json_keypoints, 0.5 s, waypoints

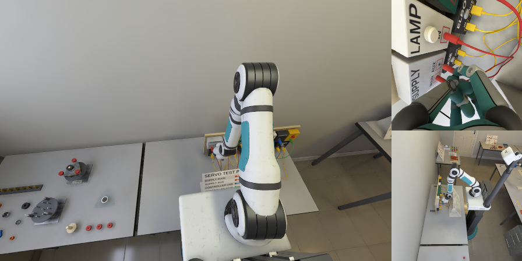R 476 -45 977, 40 -2 -91, -71 62 -33, 18, tips 0 33 87, 5 -5 143, -8 -8 125, -6 2 142, 19 3 102. Base. Camera 16 176 1875, 59 -9 -80, -14 -99 0
{"arm": {"points": [427.1, -42.7, 1087.1, 489.0, -56.6, 983.5, 462.1, -33.1, 971.2], "thumb": [0.0, 32.6, 87.2], "index": [5.5, -5.0, 143.2], "middle": [-8.5, -8.1, 125.0], "ring": [-6.0, 2.4, 141.8], "little": [18.5, 3.4, 102.1]}, "base": [0.0, 0.0, 0.000]}

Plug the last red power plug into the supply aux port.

{"arm": {"points": [433.2, -42.5, 1087.7, 497.7, -58.8, 985.3, 465.3, -30.5, 970.5], "thumb": [0.0, 28.0, 99.9], "index": [-12.0, 4.6, 128.3], "middle": [-12.7, -17.9, 109.7], "ring": [8.5, -9.9, 127.4], "little": [19.9, 6.1, 92.9]}, "base": [-0.2, -0.3, 0.000]}
